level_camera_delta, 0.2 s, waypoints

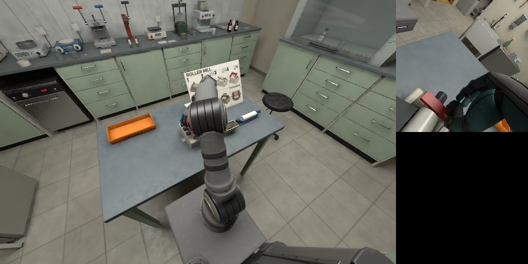R -41 500 484, 1 100 1, -89 1 -46, 30, tips 14 19 105, 17 61 105, 4 60 105. Base. Head -29 50. Camera 642, 0 76 65, 100 0 0

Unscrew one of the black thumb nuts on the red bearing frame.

R500499500500570501509t500495500i500503500m500504500 B500500500 E504496
